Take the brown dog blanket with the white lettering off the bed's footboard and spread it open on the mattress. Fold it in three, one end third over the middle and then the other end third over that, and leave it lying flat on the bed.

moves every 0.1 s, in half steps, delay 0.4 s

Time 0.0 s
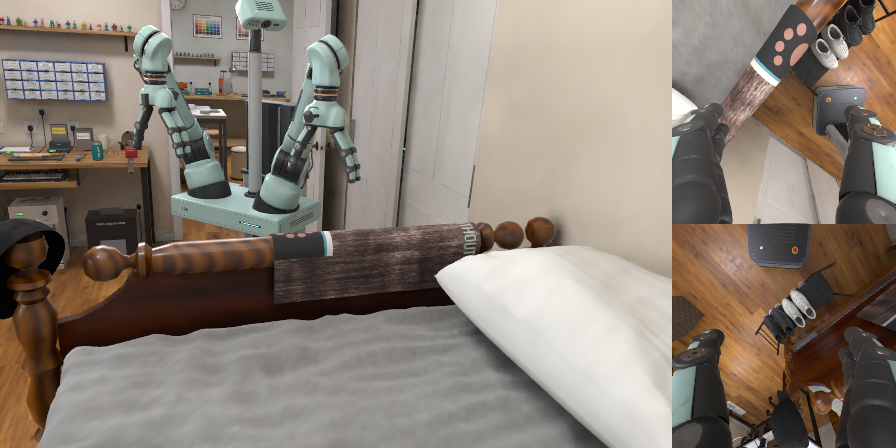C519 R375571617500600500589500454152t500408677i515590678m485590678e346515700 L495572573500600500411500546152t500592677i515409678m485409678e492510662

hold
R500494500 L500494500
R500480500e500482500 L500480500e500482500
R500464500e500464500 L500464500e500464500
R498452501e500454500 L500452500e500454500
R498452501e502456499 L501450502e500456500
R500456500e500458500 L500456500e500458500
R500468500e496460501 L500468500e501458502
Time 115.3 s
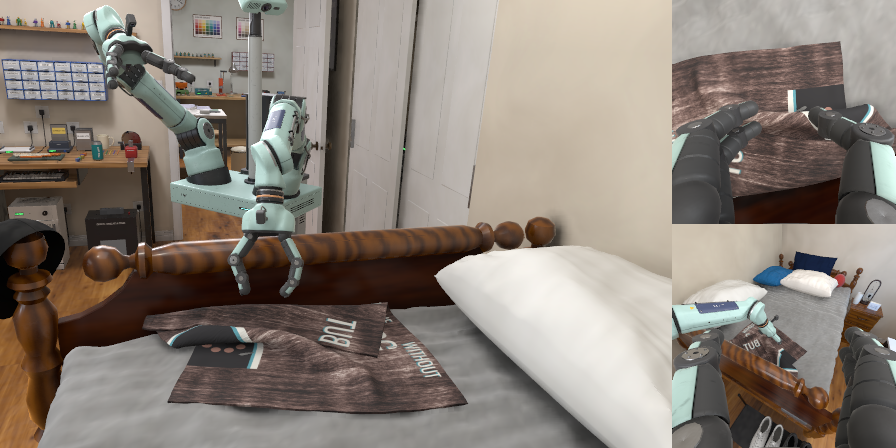C519 R394518557563539433427500431152t500408677i515591678m485591678e328522684 L472620495501591458400503503064t500544677i515457678m485457678e470542611

L605512507499484498500
L604514509498484501500
L604512508498484501500
L595512507498484501500
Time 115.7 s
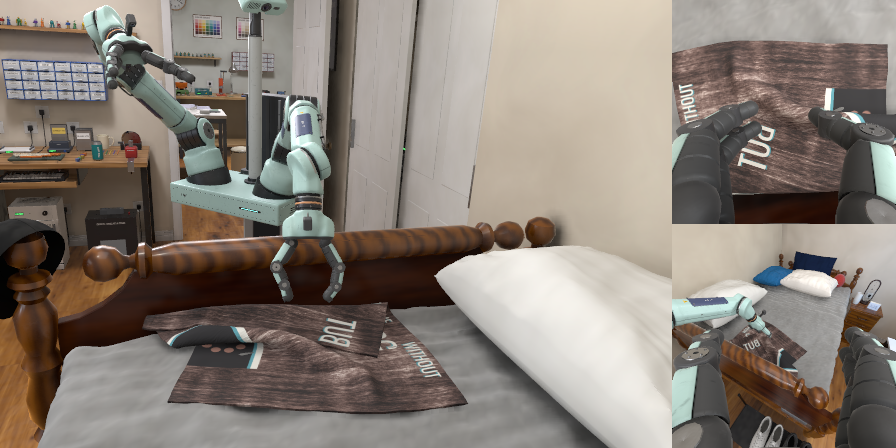C519 R393518557563539433427500431152t500408677i515591678m485591678e328522684 L494623496505591458401501490064t500544677i515457678m485457678e480542612

L579510504498486501500
L555506505
L534504504499496498500
L515500501499496498500
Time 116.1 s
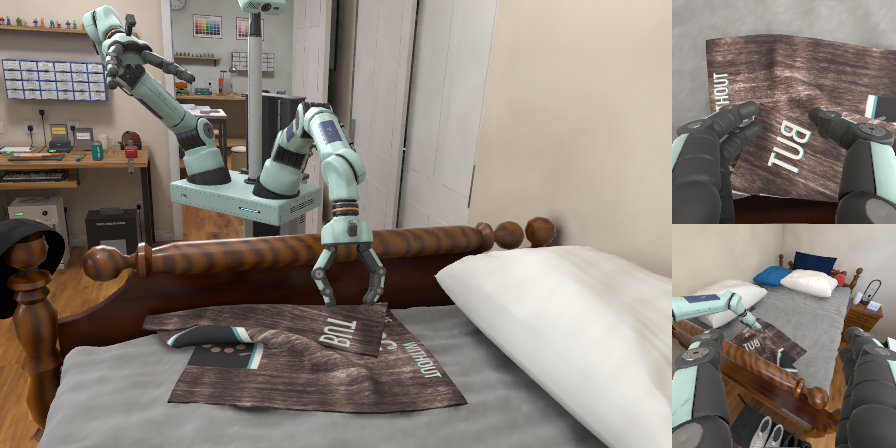C519 R393518557563539433427500431152t500408677i515591678m485591678e328522684 L517625498510590458402501478064t500544677i515457678m485457678e489547612

hold
hold
hold
L500510500499496498500
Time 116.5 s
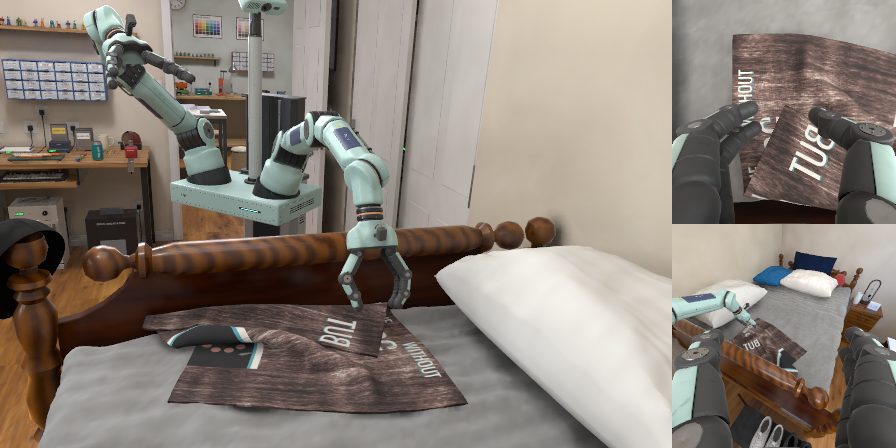C519 R394518557563539433427500431152t500408677i515591678m485591678e328522684 L530627499513590458404500472065t500544677i515457678m485457678e494552612

L497524499501492497500
L494546496502484495500
L495562491501478491500
L493570492500476489500
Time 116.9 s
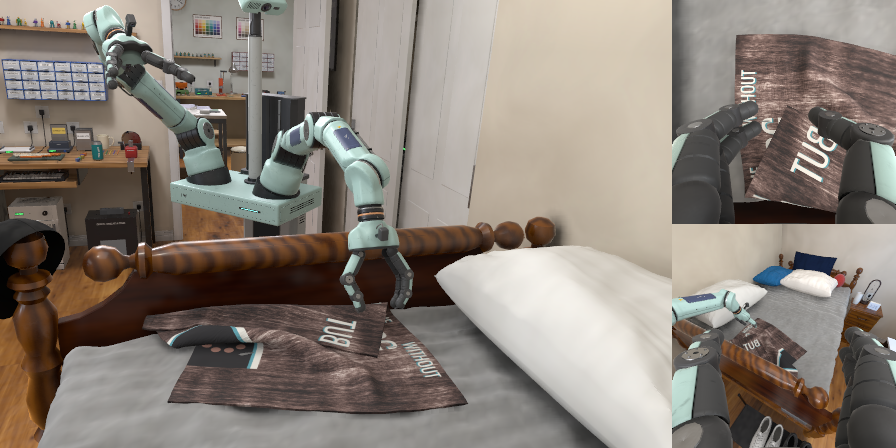C519 R393518557563539433427500431152t500408677i515591678m485591678e328522684 L531627499513590458404501471065t500544677i515457678m485457678e494552612

L493566494500478489500
L496556495499486492500
Re499506496 L499546498499494496500
L500534500497498499500
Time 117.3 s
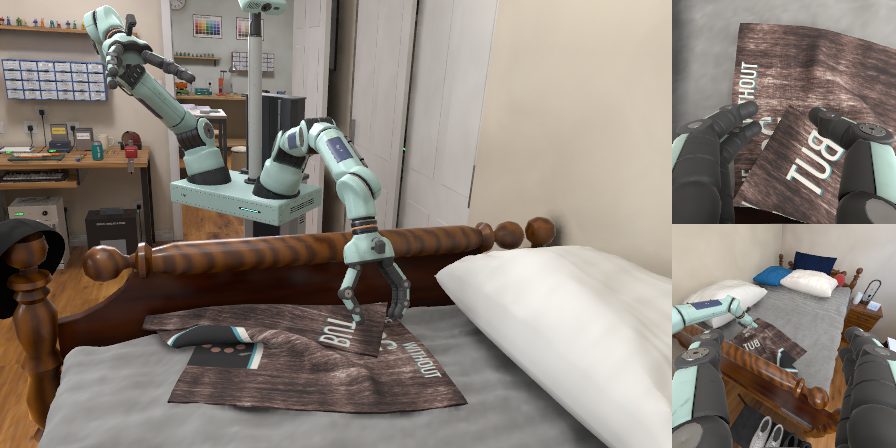C519 R394518557563539433427500431152t500408677i515591678m485591678e328522684 L530636498521590461408504461065t500544677i515457678m485457678e490558609

L500526500
R498498501 L500514500
hold
hold
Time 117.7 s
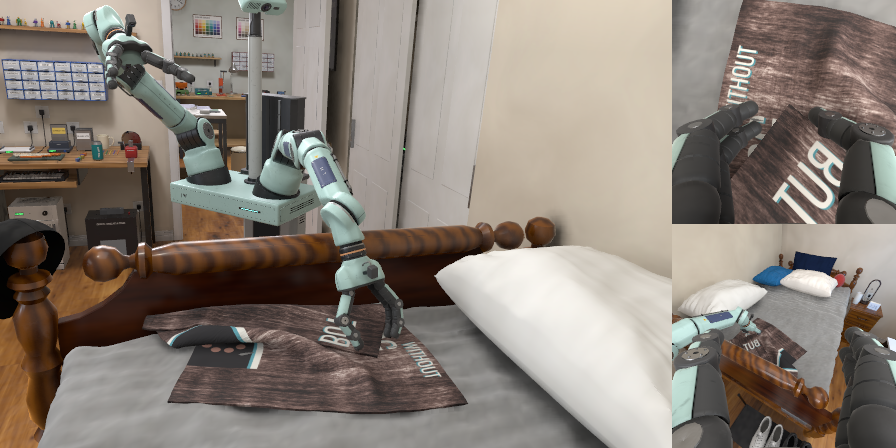C519 R394518557563539433427500431152t500408677i515591678m485591678e328523683 L529649497530588464413509451065t500544677i515457678m485457678e485566605

hold
Lt500496500i500503500m500504500
Lt500495500i500505500m500505500
Lt500495500m500505500
